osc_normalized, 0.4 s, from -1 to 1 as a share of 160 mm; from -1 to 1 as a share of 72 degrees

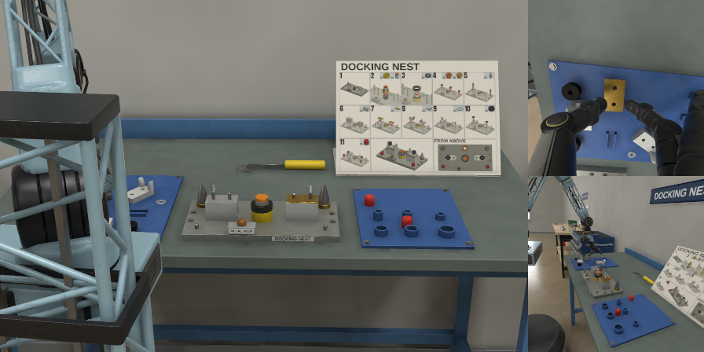R 525 181 55, 0 0 -100, 99 15 0, 27, tips 0 -27 176, 30 121 160, 0 24 178, -30 125 157. Base. Camera -911 -462 750, 91 13 -40, 14 -99 -1

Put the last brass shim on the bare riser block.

[0.001, 0.001, -0.114, 0.000, 0.000, 0.000, 0.64, 0.000, 0.000, 0.000, 0.000, 0.000, 0.000, 0.000, 0.000, 0.000, 0.000, 0.000, 0.000, 0.000, 0.000, 0.000]
